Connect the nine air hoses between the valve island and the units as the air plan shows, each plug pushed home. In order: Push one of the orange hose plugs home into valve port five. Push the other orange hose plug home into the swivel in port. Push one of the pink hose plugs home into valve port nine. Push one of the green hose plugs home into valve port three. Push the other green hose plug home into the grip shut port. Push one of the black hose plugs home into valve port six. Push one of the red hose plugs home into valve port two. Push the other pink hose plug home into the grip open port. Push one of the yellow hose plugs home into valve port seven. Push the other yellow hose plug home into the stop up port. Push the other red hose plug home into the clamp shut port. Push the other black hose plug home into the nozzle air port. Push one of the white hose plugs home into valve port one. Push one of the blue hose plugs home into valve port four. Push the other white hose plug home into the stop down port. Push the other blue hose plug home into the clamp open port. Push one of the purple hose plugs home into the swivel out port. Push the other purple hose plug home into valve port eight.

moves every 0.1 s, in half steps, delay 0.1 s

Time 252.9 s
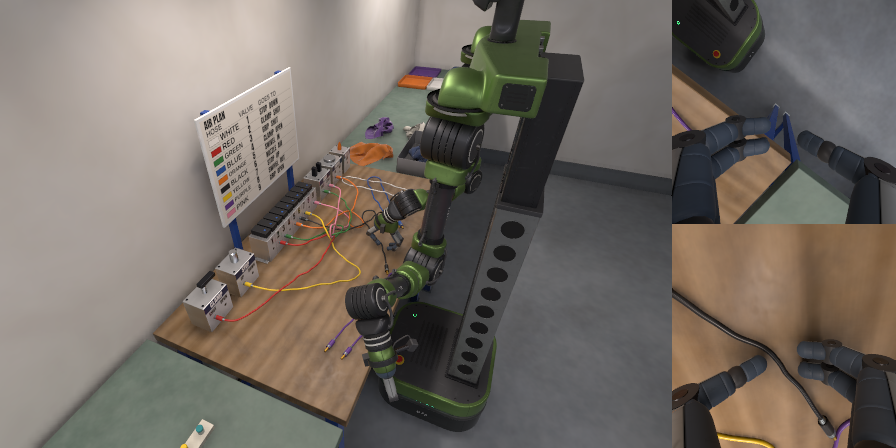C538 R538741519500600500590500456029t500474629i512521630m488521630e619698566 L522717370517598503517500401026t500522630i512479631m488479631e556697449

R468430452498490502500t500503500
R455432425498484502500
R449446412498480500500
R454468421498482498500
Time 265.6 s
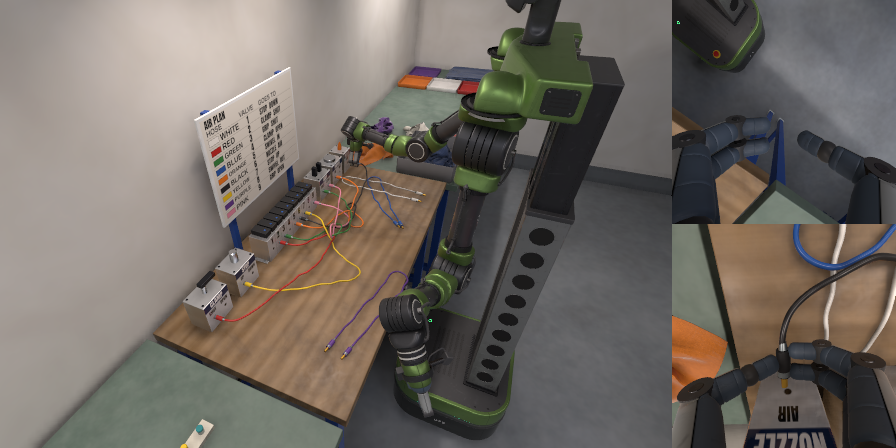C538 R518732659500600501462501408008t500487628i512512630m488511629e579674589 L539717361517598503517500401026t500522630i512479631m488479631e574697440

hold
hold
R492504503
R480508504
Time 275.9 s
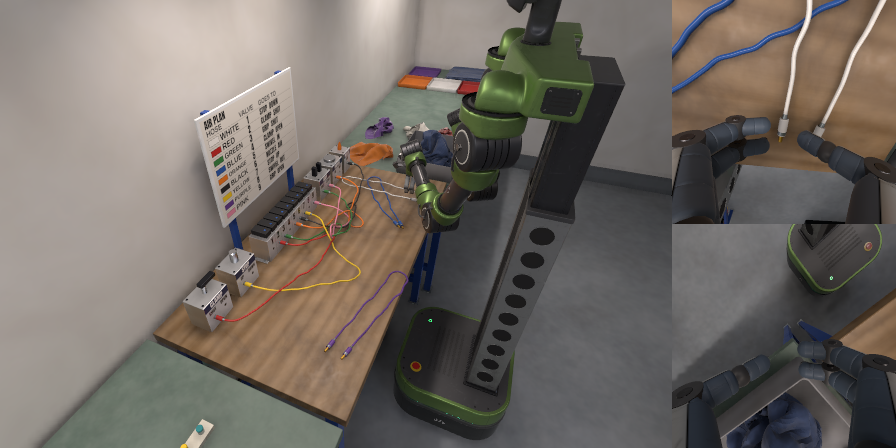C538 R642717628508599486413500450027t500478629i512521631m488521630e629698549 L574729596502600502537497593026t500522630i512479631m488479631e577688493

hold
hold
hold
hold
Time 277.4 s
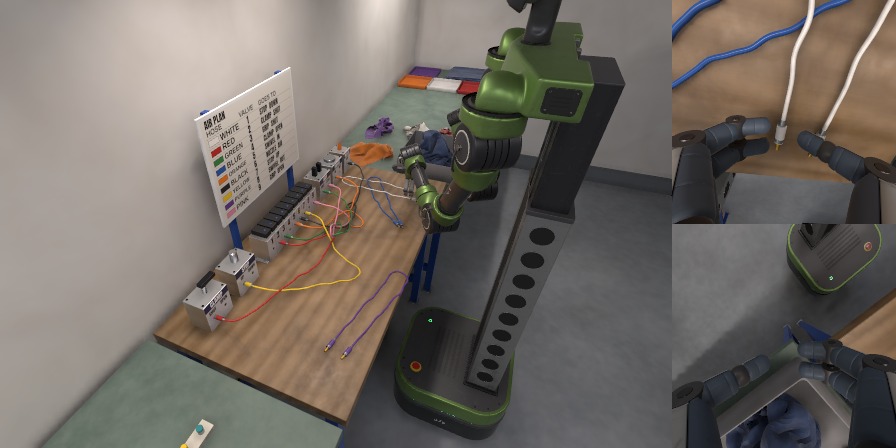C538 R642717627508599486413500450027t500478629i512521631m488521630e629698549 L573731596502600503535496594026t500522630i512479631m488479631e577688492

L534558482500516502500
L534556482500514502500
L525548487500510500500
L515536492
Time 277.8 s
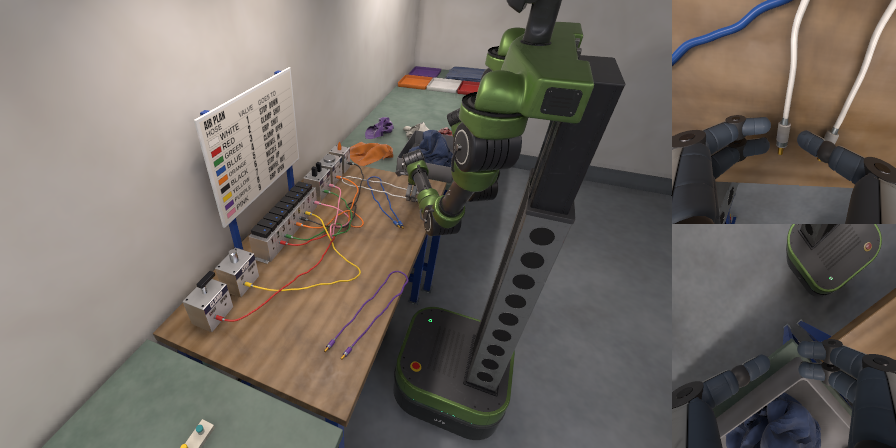C538 R642717627508599486413500450027t500478629i512521631m488521630e629698549 L578739594501600503542497591026t500522630i512479631m488479631e578689490

L508522497
hold
L501508496
hold
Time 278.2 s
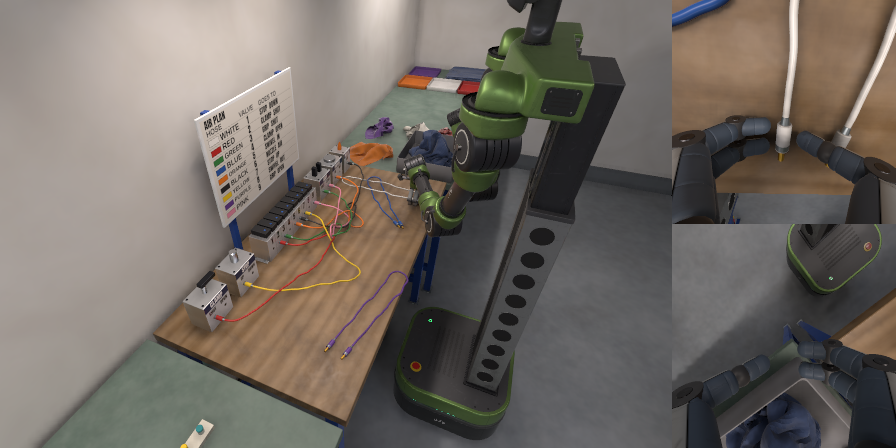C538 R642717627508599486413500450027t500478629i512521631m488521630e629698549 L579743594501600503544496590025t500521629i512479630m488479630e579689490

Lt500502501
hold
Lt500496501i500505501m500505501
L501506496
L501504496i500505500
Lt500495500i500505500m500505500
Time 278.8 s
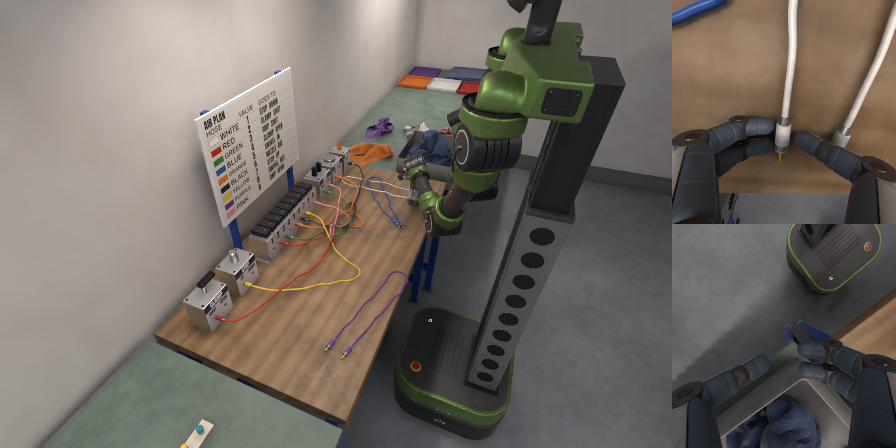C538 R642717627508599486413500450027t500478629i512521631m488521630e629698549 L580743594501600504544496590019t500518629i512482631m488482631e579689490

Lt500495500i500505500m500505500
Li500505500m500505500
Li500505500m500505500
Lt500498499i500502499m500502499
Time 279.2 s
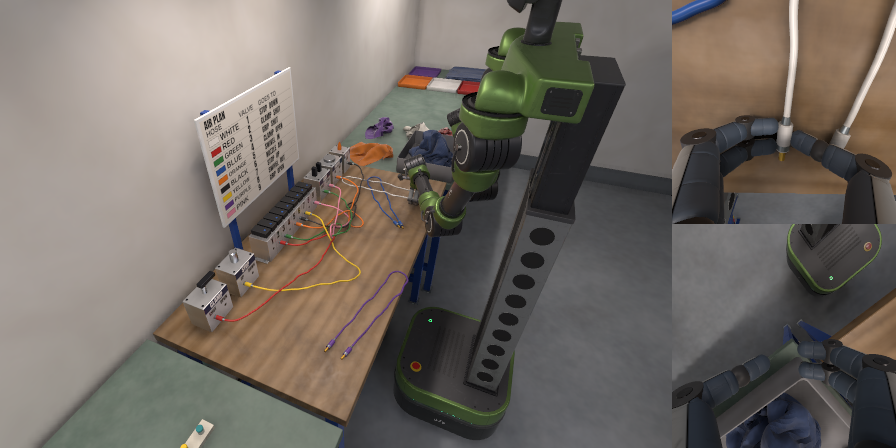C538 R642717627508599486413500450027t500478629i512521631m488521630e629698549 L580743594501600504544496590011t500515629i512487631m488487631e579690490

L500494496t500492495i500505497m500505497
L499476494t500487491i500509494m500509494
L500436498500506498500t500486491i500510494m500510494
L497386506503512494500i500511494m500511494
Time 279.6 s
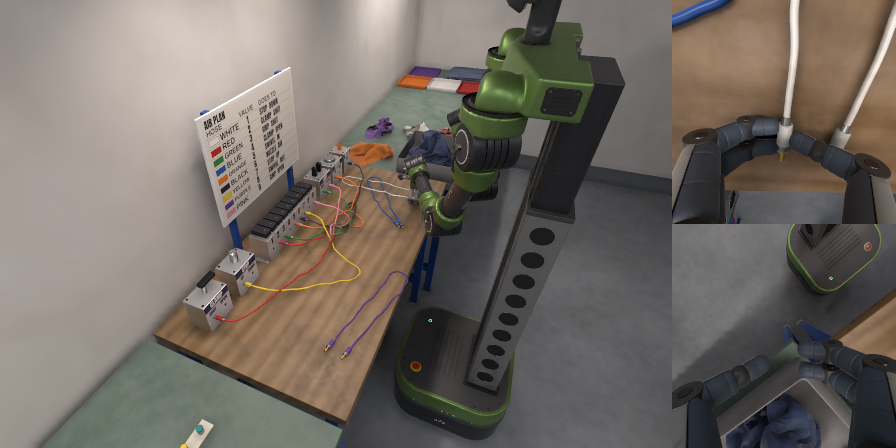C538 R642717627508599485413500450027t500478629i512521631m488521630e629698549 L580741593501600503544497590008t500513627i512488630m488488630e579690489

L484362500501522494500t500488493
L464364482500532496500
L438398451494542503500
L410436424491552507500
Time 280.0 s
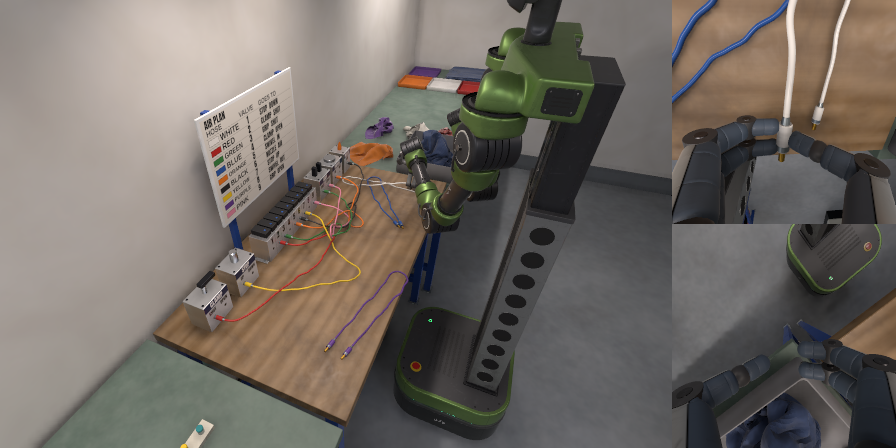C538 R642717627508599486413500450027t500478629i512521631m488521630e629698549 L576722593504600503554495584008t500512627i512488630m488488630e577688492

L394470406490562513500
L385490397494572517500
L381498398502578520500
L379500404511580525500
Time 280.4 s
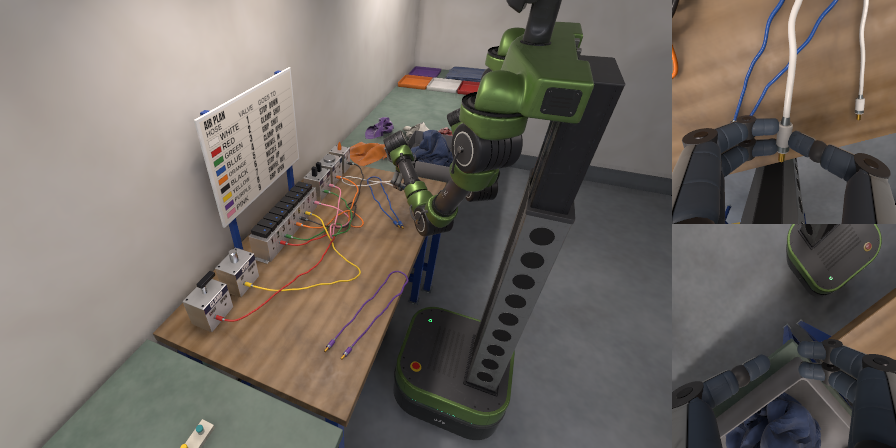C538 R642717627508599486413500450027t500478629i512521631m488521630e629698549 L560716579498600500579502561008t500512627i512488630m488488630e571688491

L375502417520578534500
L370502429530574545500
L363502436535574556500
L357504433532576567500
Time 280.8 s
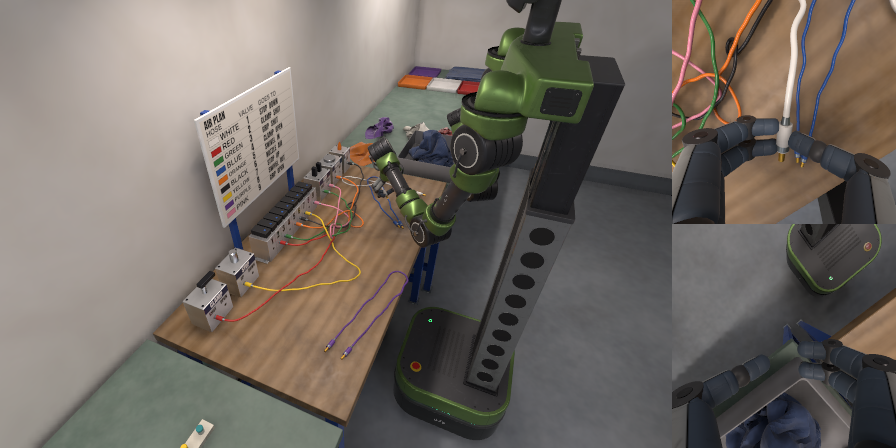C538 R642717627508599485413500450027t500478629i512521631m488521630e629698549 L539716567481597516596514525008t500512627i512488630m488488630e567691482

L354504425525578573500t500489494
L355504415512580579500
L356502407498582579500
L357498405483584577500
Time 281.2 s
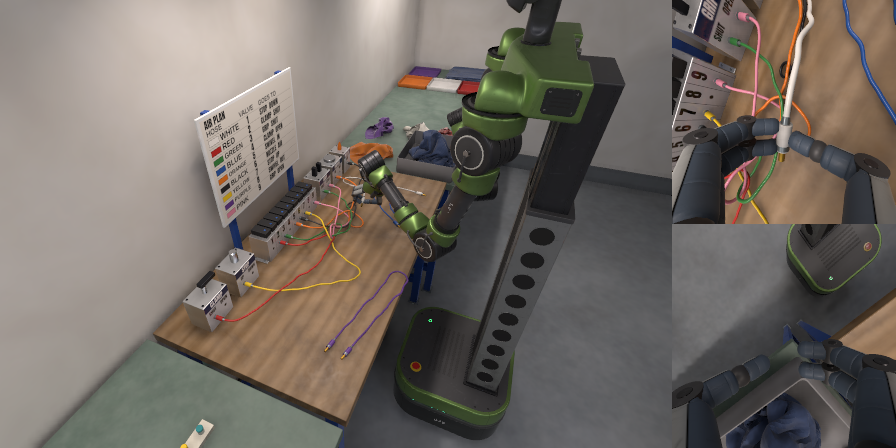C538 R642717627508599486413500450027t500478629i512521631m488521630e629698549 L515717556459581542586550489008t500512627i512488630m488488630e569695470

L363498402470584570500
L369500397459586561500
L374500395450586549500
L374498395442588537500
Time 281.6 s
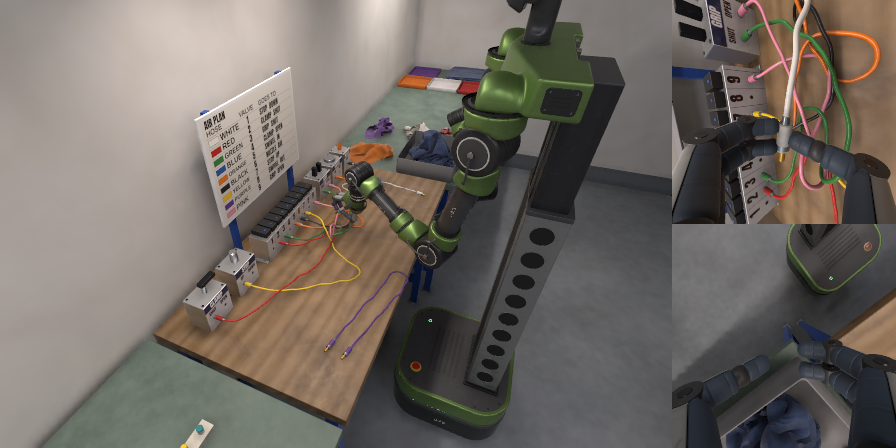C538 R642717627508599486413500450027t500478629i512521631m488521630e629698549 L493716541453571553547571447007t500512627i512488630m488488630e568696465

L374496397436588524500
L372496395434590508500
L374496397435588492500
L378496396439582477500
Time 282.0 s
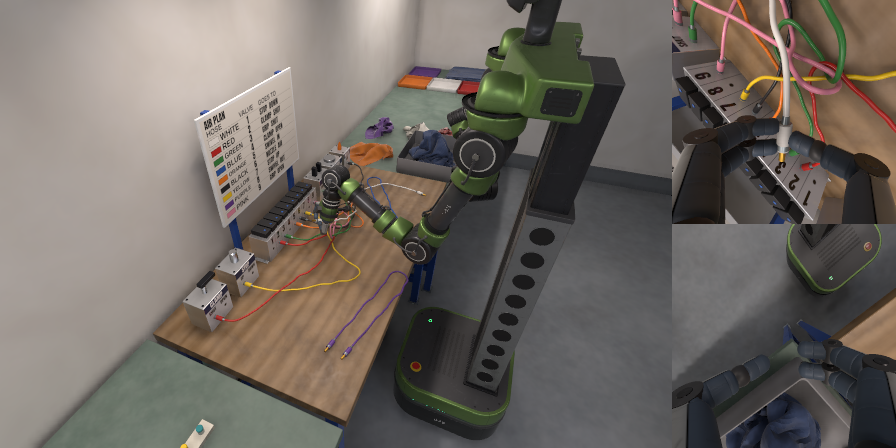C538 R642717627508599486413500450027t500478629i512521631m488521630e629698549 L473716525469583548504551414007t500512627i512488630m488488630e558693468

L383506398448574470500
L387524401460568471500t500489495i500511493
L397548416471560475500
L412570436482552482500
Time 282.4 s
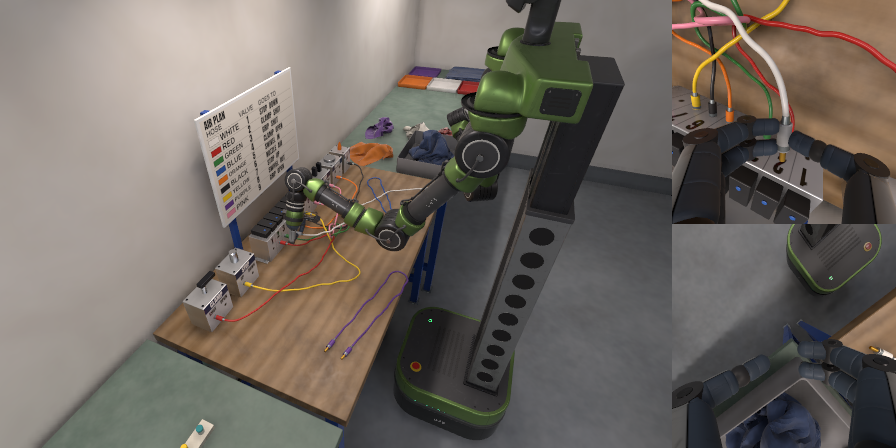C538 R642717627508599486413500450027t500478629i512521631m488521630e629698549 L455719509500596529472528408007t500512628i512488630m488488630e538684473

L437576463491538489500
L462566485497524494500
L484546500500512498500
hold
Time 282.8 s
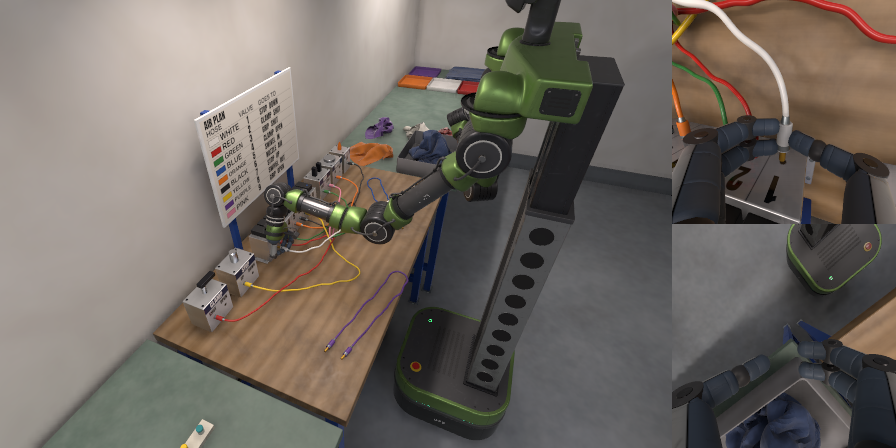C538 R642717627508599486413500450027t500478629i512521631m488521630e629698549 L445730503513597523455526414007t500512628i512488630m488488630e526677473

hold
hold
hold
hold
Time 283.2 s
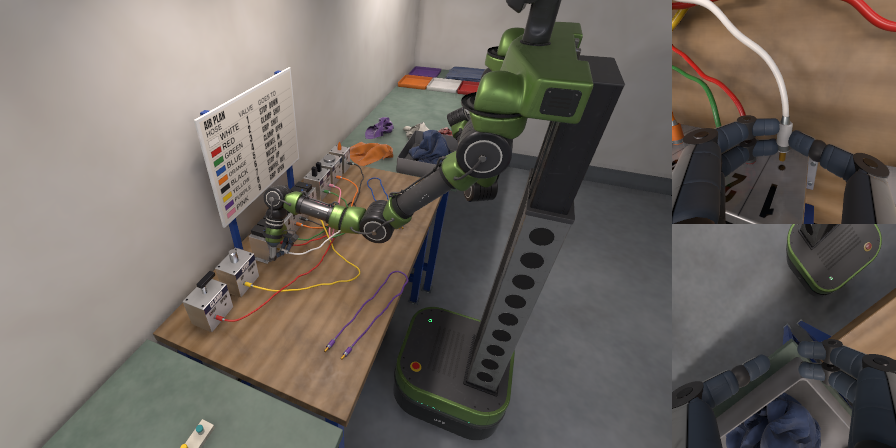C538 R642717627508599486413500450027t500478629i512521631m488521630e629698549 L445732503513597522454526415007t500512628i512488630m488488630e526676473

L491504505500498502500
L483508512502496502500
L479510513
L481508510
L483504508500500502500
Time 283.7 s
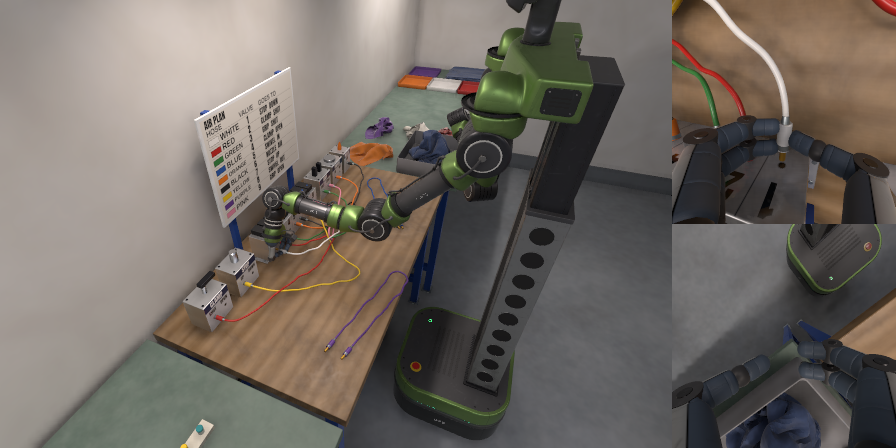C538 R642717627508599486413500450027t500478629i512521631m488521630e629698549 L443733505512597523455526414007t500512628i512488630m488488630e524674474

L485500506
L483498508
L481498508
L479498509
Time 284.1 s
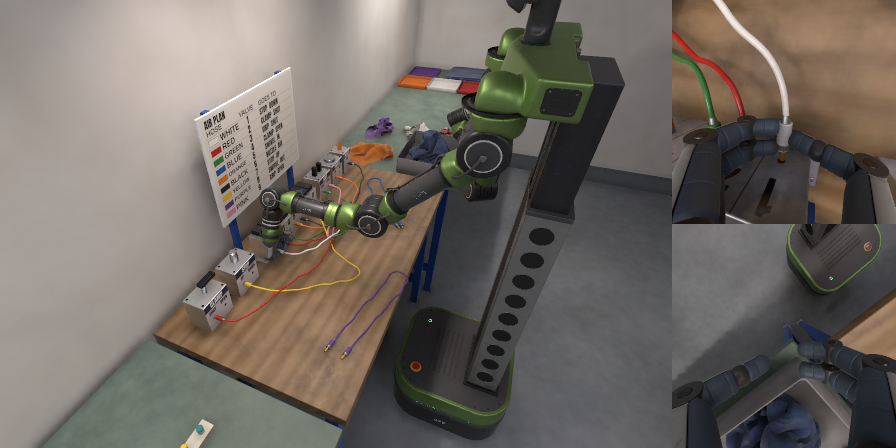C538 R642717627508599486413500450027t500478629i512521631m488521630e629698549 L441734506512597523455526414007t500512628i512488630m488488630e522672475

hold
Lt500489494i500512493m500511494
L498498500t500492495i500507498m500506498
Lt500494497i500505500m500506499
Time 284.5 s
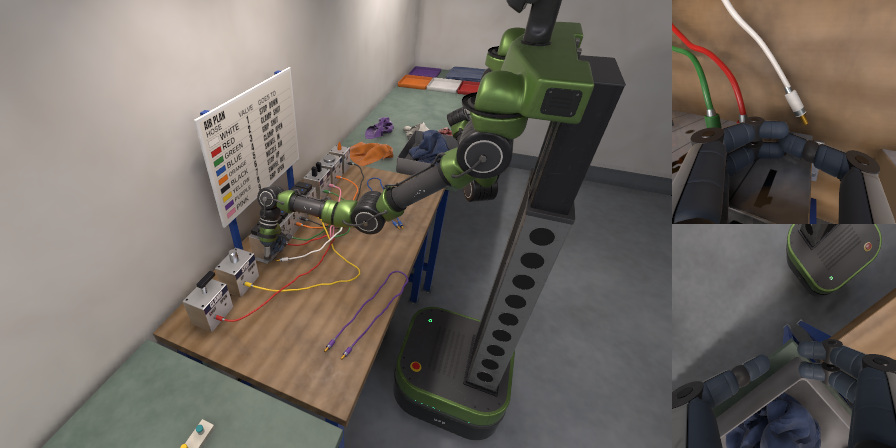C538 R642717627508599486413500450027t500478629i512521631m488521630e629698549 L438734507511597523455526415000t500504624i512496625m488495626e520670476

L502498498500500500500t500494497i500505500m500506499
Lt500494497i500506499m500507498
Lt500493496m500507497
Li500507497m500507497
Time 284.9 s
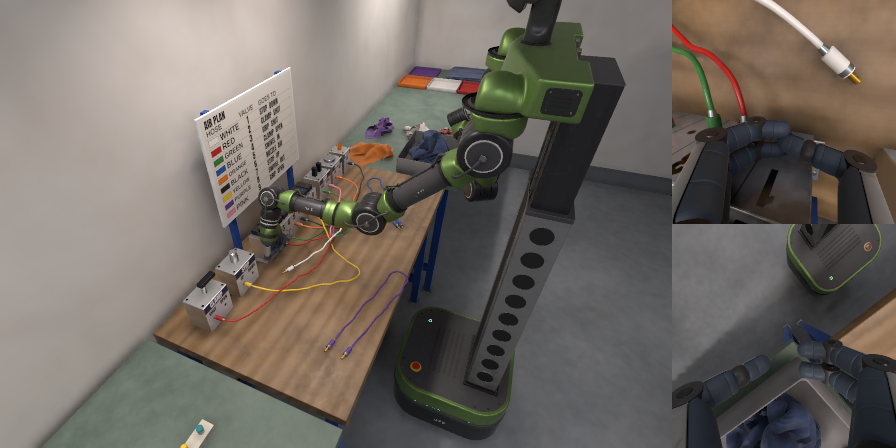C538 R642717627508599486413500450027t500478629i512521631m488521630e629698549 L438734507511597524454526415000t500503625i512497627m488496627e520670476

Lt500492496m500507497
hold
Lt500492495i500507497m500508497
Lt500492494m500508496
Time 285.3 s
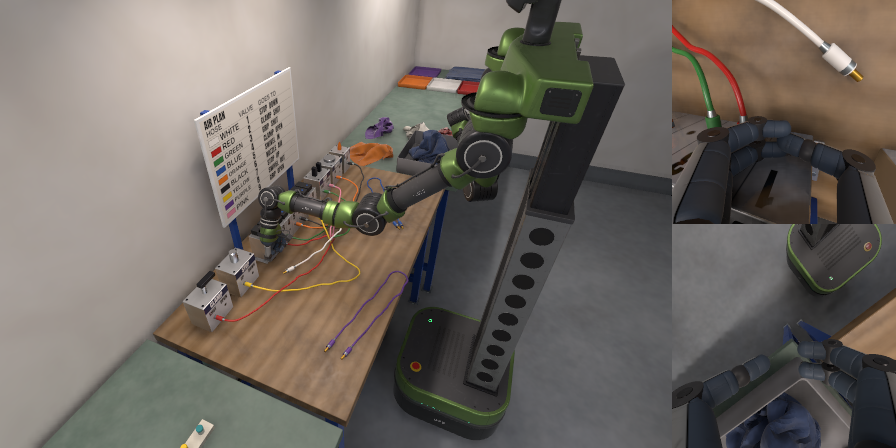C538 R642717627508599486413500450027t500478629i512521631m488521630e629698549 L438734507511597523454526415000t500502625i512498628m488497628e520671476

Lt500491494i500508496
hold
L502498498500500498500t500495496i500505497m500505497
L504498498500502498500t500505500i500495500m500496500
L513498494500504498500t500513503i500487502m500489501
L525498489t500515503i500486502m500489501
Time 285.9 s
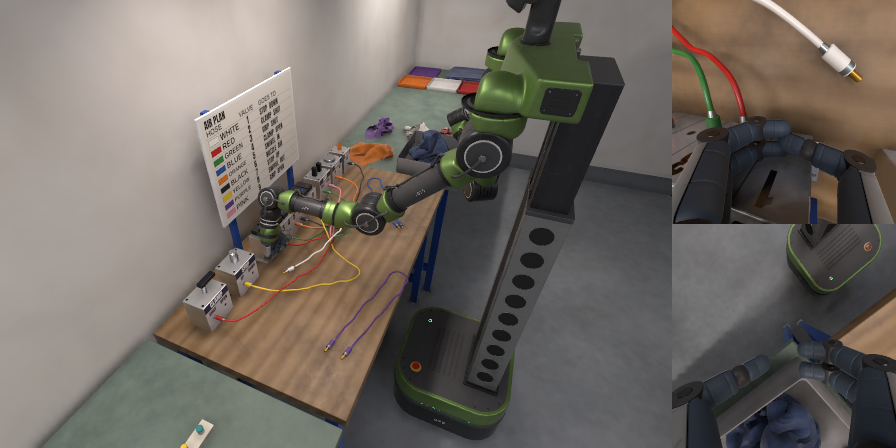C538 R642717627508599486413500450027t500478629i512521631m488521630e629698549 L439734507511597523454526415000t500504626i512496628m488496628e520670476

L527500487500502498500t500512503m500488502
L521498489i500494501
hold
hold
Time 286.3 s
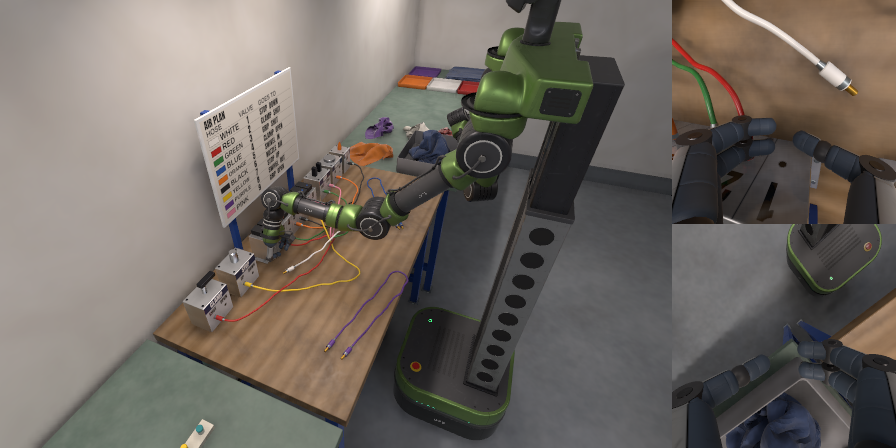C538 R642717627508599486413500450027t500478629i512521631m488521630e629698549 L442734505512597523453526416017t500518629i512484630m488484630e523673475

hold
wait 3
L504500500
hold
hold
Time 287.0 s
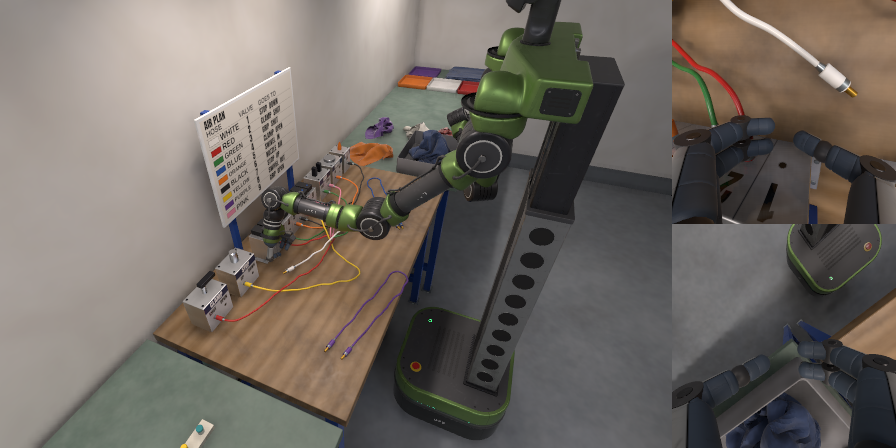C538 R642717627508599486413500450027t500478629i512521631m488521630e629698549 L442734505513596523453526416018t500518629i512483631m488483630e523674475

hold
L504484498500500502500t500502500i500498500m500498500
L503468494499496504500t500504500i500496500m500496500
L501448478494488503500
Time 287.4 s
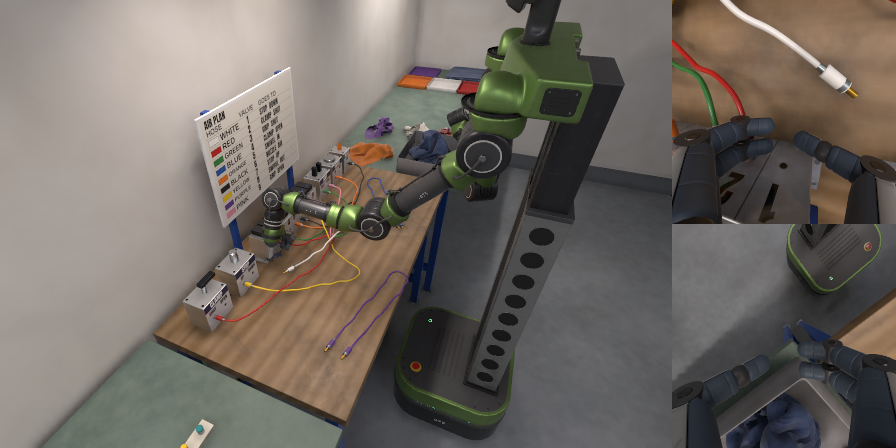C538 R642717627508599486413500450027t500478629i512521631m488521630e629698549 L442733505512597523453526416020t500519629i512482631m488482630e524674475

L501436456488476501500
L502442417480462502500
L504456383474448503500
L505474356472440505500
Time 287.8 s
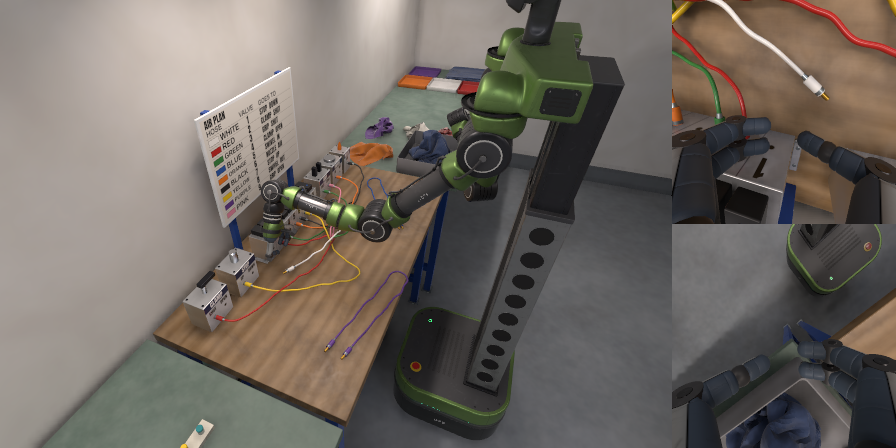C538 R642717627508599486413500450027t500478629i512521631m488521630e629698549 L442724497508598518465519408026t500522629i512479631m488479630e524675473

L504484352472438505500
L505492373474448505500
L504494405478460505500
L503498443486476504500
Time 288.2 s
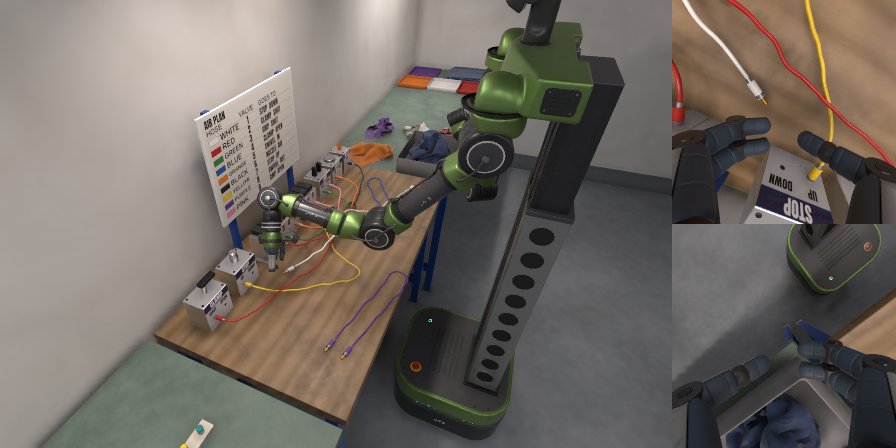C538 R642717627508599486413500450027t500478629i512521631m488521630e629698549 L443722475501600505495505400026t500522629i512479631m488479630e525677467

L503498471
hold
hold
hold
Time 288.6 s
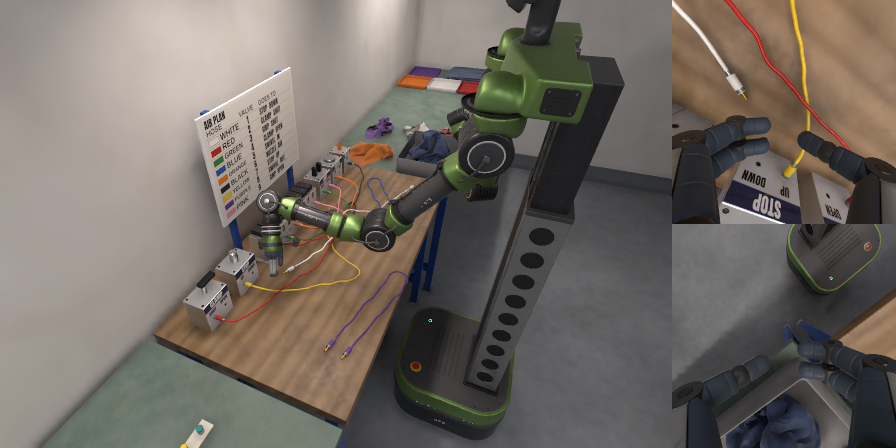C538 R642717627508599486413500450027t500478629i512521631m488521630e629698549 L443721470499600500503500400026t500522629i512479631m488479630e525678466

hold
B500496500
B501484500
B503468500
B504456500
L506494513498500500500 B503454500
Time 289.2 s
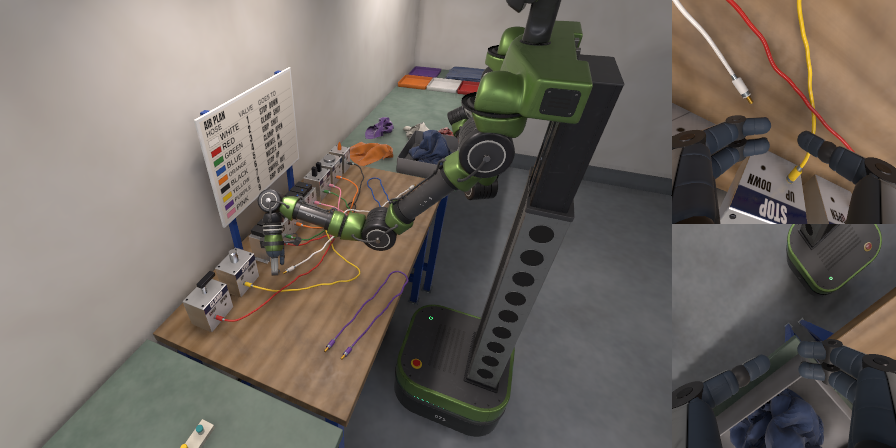C538 R644716631509599486413501450027t500478629i512521631m488521630e631698555 L444722474500600501503501400026t500522629i512479631m488479630e528678471

L505496507 B502462500
B502479500
hold
hold
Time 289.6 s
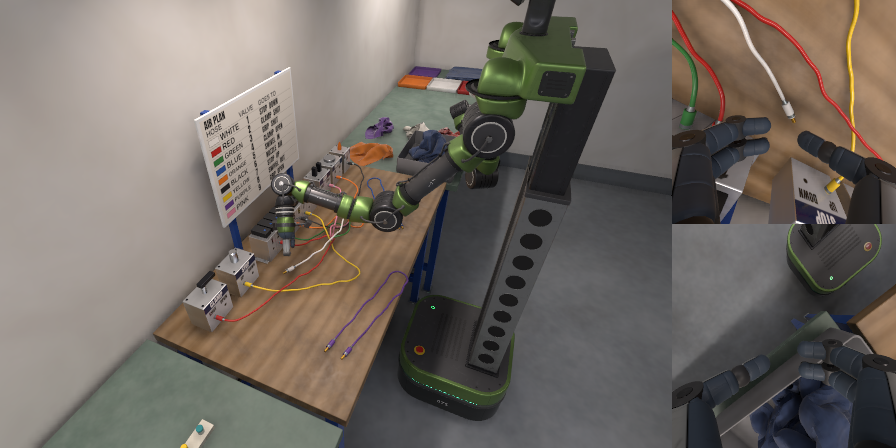C538 R651718650508599485413499450027t500478629i512521631m488521630e637698569 L452721493499600499503499400026t500522629i512479631m488479630e533678486

hold
hold
hold
hold
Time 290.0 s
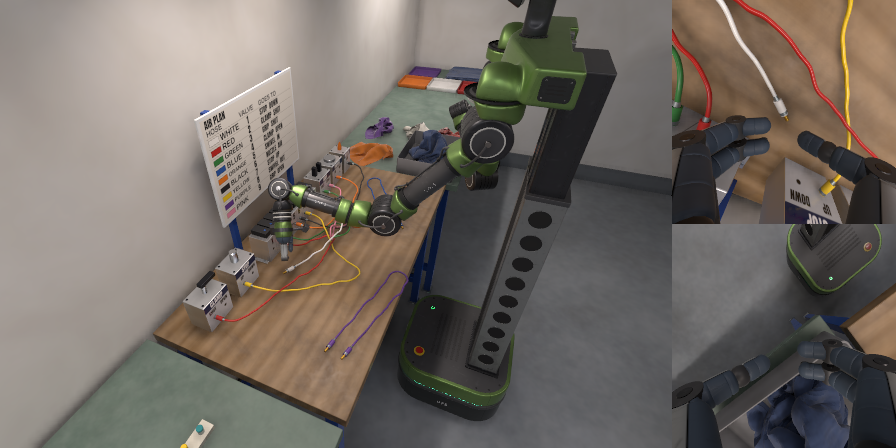C538 R649716646508599486413500450027t500478629i512521631m488521630e636698568 L450722488500600501503501400026t500522629i512479631m488479630e533678485

hold
hold
hold
hold
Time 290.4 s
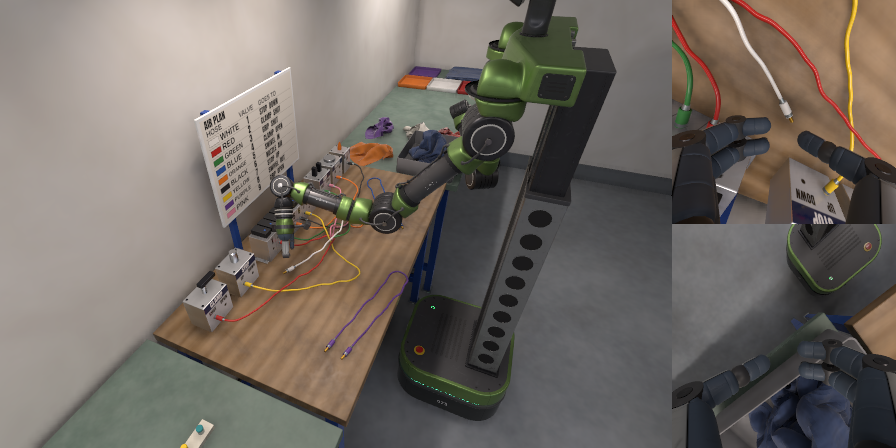C538 R650717648508599485413500450027t500478629i512521631m488521630e636698569 L451721490500600500503500400026t500522629i512479631m488479630e533678486

hold
hold
L504528500509476507500
L504554498516454512500
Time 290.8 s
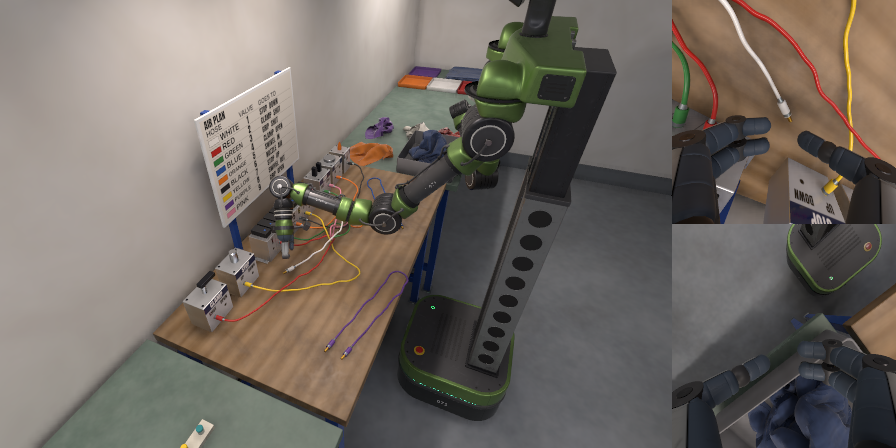C538 R649717647508599486413500450027t500478629i512521631m488521630e636698569 L450722490500600500503500400026t500522629i512479631m488479630e533678486

L503562496514450502500
L501548496508460487500
L498532498505474473500
L498528498502480468500
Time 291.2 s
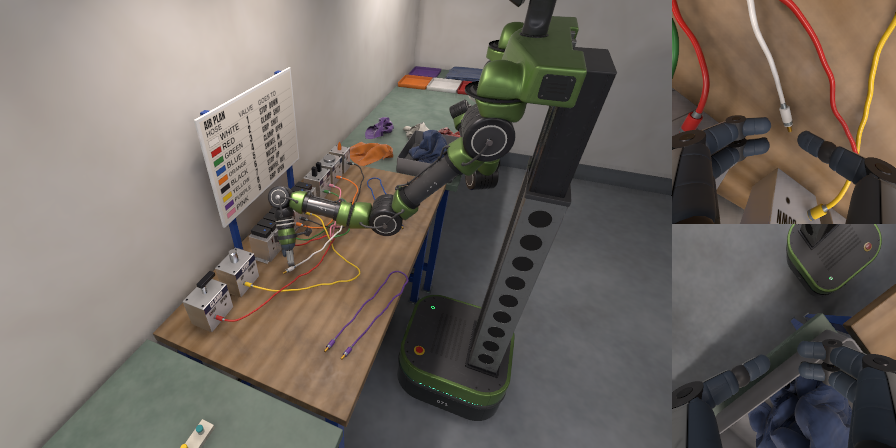C538 R650717647508599486413500450027t500478629i512521631m488521630e636698569 L451730490497600507525507404026t500522629i512479631m488479630e532677484

L498526498502482466500
L500524498502482466500
L502530498498476482500
L506540497494470501500
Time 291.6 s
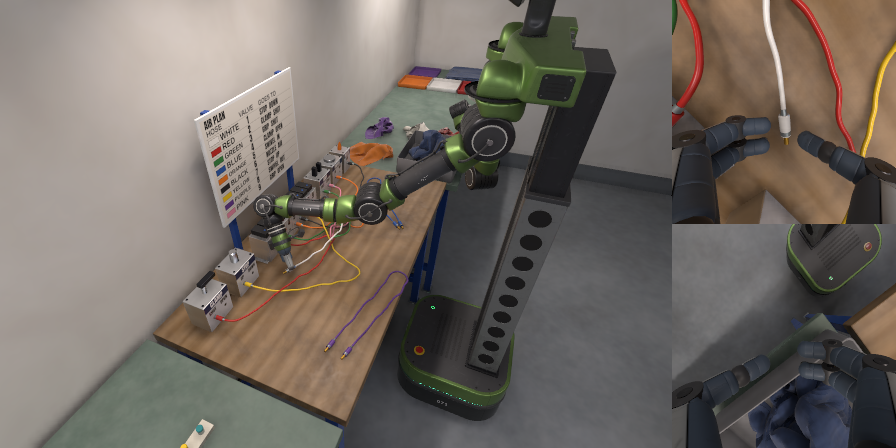C538 R649717647508599486413500450027t500478629i512521631m488521630e636698569 L450735490515599508537502407026t500522629i512479631m488479630e519665485

L508544497493474509500
L506540497
L502524500
L502512500
